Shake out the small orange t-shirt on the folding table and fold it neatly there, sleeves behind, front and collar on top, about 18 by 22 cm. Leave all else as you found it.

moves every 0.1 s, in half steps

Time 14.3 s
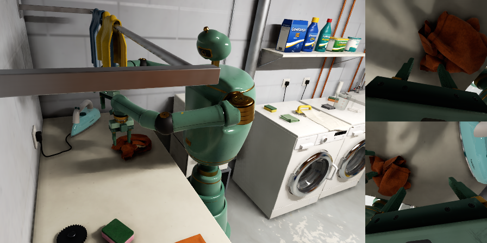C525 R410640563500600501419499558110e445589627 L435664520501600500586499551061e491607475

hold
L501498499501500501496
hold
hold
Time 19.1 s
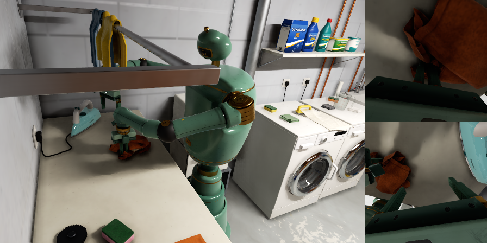C525 R411640563500600501419499558110e445589627 L438678518500600500587500550010e493616474

L499512496500498500495
L500512497
L500512497497500500500
hold
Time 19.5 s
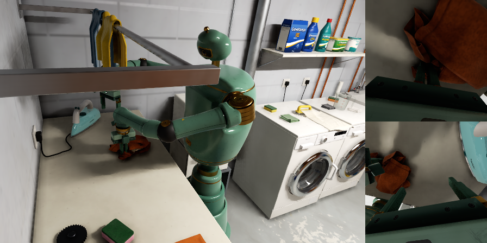C525 R411640563500600501419499558110e445589627 L438678518500600500586500550007e493616474

hold
hold
hold
R501494496490494501500 L503492494
R504486490480488503495 L504474490
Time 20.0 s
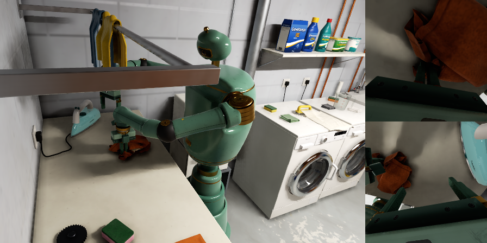C525 R411639562499600496417501556108e445589628 L438677518500600499587500550007e493615473

R509484489477486503500 L507460490
R511484489476486501500 L511452492
R511482486476486501500 L511452492
R510484487476486501495 L509452492
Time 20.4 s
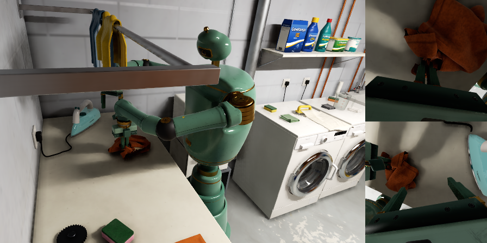C525 R413635559499598479412509546100e448591634 L440667516500600499587500550007e493610468

R510484487476486501500 L507452490
R511484489476486501500 L510452490
R511482489475486503500 L511448486
R510480487475486503495 L513444485
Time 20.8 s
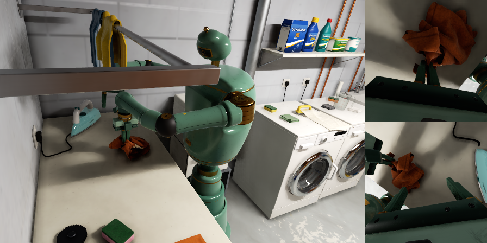C525 R415632557501593463408515535100e452594639 L442658514500600499587500550007e492603463

R510480487476486501500 L511440483
R510480487477486503500 L511440483
R513482487477486503500 L511442483
R513480487476486501495 L511442483
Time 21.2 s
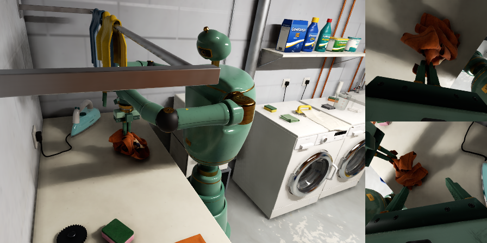C525 R417628554504585448404518522095e454595643 L444645510500600499587500550007e493595458

R511480489475486503500 L511442483
R511482492475486503500 L510442484
R513480490476486501500 L511444483
R511478489476486501495 L511444480
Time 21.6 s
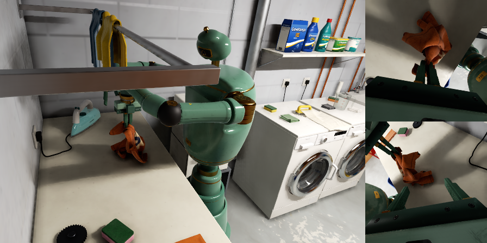C525 R420623551510573432402519506085e457597646 L446631506500600499587500550007e495587455

R513480490476486501500 L513442479
R513480490476486501500 L513442479
R514480489476486501500 L513442482e511472486
R513480490476486504495 L511444483e510472490
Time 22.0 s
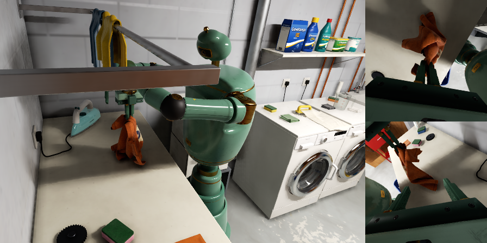C525 R422619549517560422402518493080e459599647 L449618501500600499587500550007e497579451

R514478492476484504500 L509444483
R514476492476484501500 L509442483
R513478493476486501500 L510442484
R513480493476486501495 L511442483
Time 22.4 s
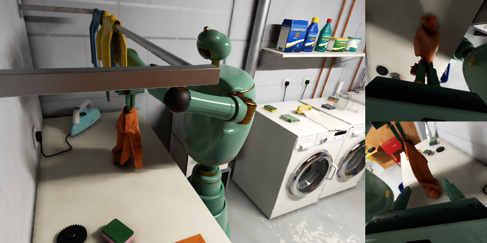C525 R425614548525545414403513479075e459601648 L451606498500600499586500550007e500571450

R514480492476486501500 L511442483
R513480490476486501500 L511442483
R513480490476486501500 L511442483
R514480492476486501495 L510442482
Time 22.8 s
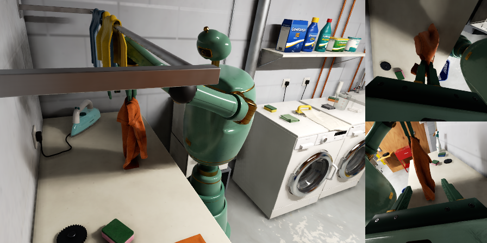C525 R428610546534530411406507467070e459604647 L453593494500600499587500550007e503562449

R513478493476486501500 L511444483
R511478494477486503500 L511450483
R508488497486492503500 L507468490
hold
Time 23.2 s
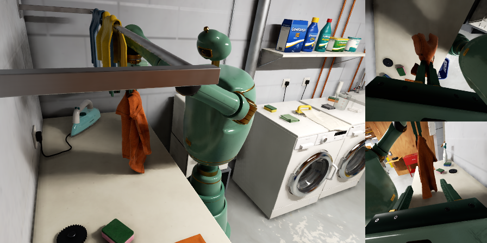C525 R430606545540519410409501459070e458607645 L455585491500600499587500550007e507554449

hold
hold
hold
R501498499
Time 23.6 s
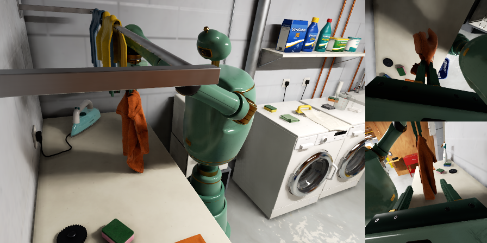C525 R430606545540519410409501459070e458607645 L455585491500600499587500550007e507554449

hold
hold
hold
hold
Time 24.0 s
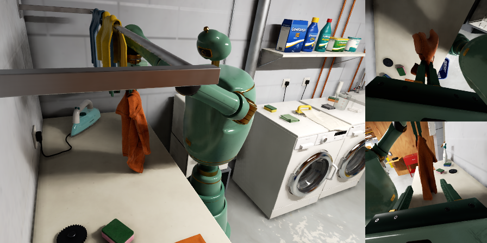C525 R429606545540519410409501459070e458607645 L455585491500600499587500550007e507554449

hold
hold
hold
hold
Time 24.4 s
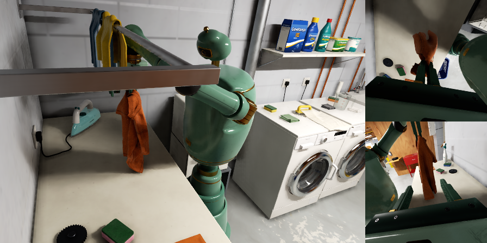C525 R429606545540519410409501459070e458607645 L455585491500600499587500550007e507554449

hold
hold
hold
hold
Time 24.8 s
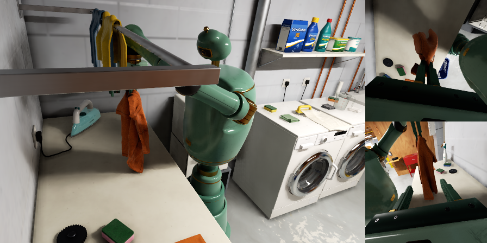C525 R429606545540519410409501459070e458607645 L455585491500600499587500550007e507554449

hold
hold
hold
hold
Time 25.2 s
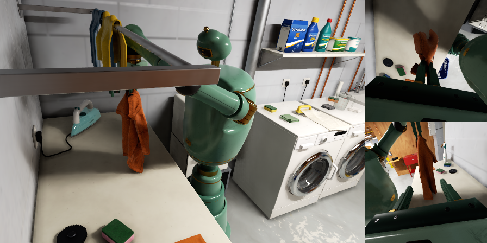C525 R429606545540519410409501459070e458607645 L455585491500600499587500550007e507554449

hold
hold
hold
hold
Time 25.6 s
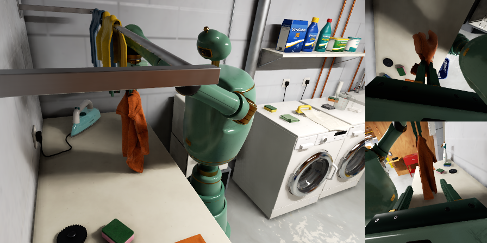C525 R429606545540519410409501459070e458607645 L455585491500600499587500550007e507554449

hold
hold
hold
hold
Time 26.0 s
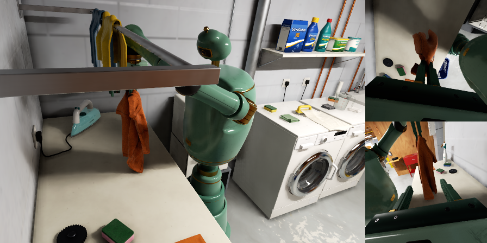C525 R429606545540519410409501459070e458607645 L455585491500600499587500550007e507554449

hold
hold
hold
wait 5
L503492497500486500500
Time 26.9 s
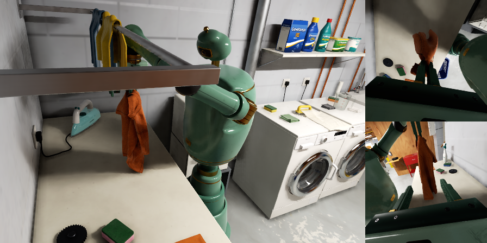C525 R429606545540519410409501459070e458607645 L455585491501600499586500551007e507554449

L504488496500470500500
L504486496501464501500
L504484496501466501500e497502500
L504486496500466500500
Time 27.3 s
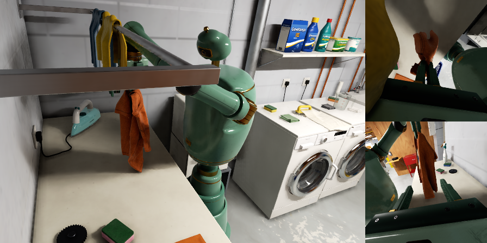C525 R430606545540519410409501459070e458607645 L456581490500600500570500572006e507554449

L503488497500466500500
L503486497500466500500
L504486496500466500500
L503486497500466500500
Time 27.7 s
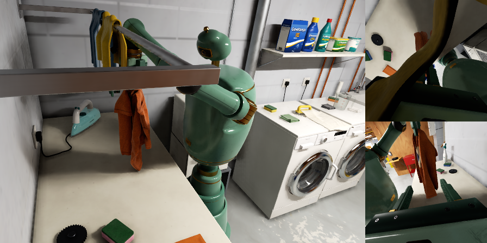C525 R430606545540519410409501459070e458607645 L456579490500600500549500587006e508553449

L503486497500466500500e507486504
L504486499500466500500
L504486499500466500500
L503486497500466500500
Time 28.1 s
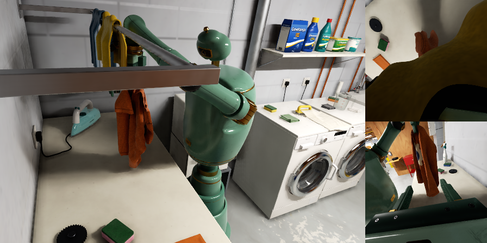C525 R430606545540519410409501459070e458607645 L457576489500600500525500597006e509551450

L504486496500466500500e508484503
L504486496500466500500
L504484496500466500500
L503486497500466500500
